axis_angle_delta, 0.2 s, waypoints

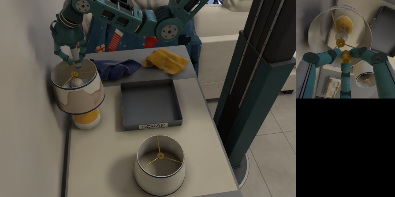R 599 -55 330, 0 1 -100, -94 33 0, 20, tips 0 -18 153, 16 9 153, -16 9 153. Base. Camera 544 673 921, -18 -64 -75, -96 27 0

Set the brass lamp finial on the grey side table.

position: -4.8 2.5 0.8; rotation: -0.11 -0.01 -0.99 2.3; gripper: 0.5; thumb: 0.0 1.4 -0.7; index: -1.7 -1.1 -1.1; middle: 1.6 -1.0 -0.9
base: 0.0 0.0 0.0
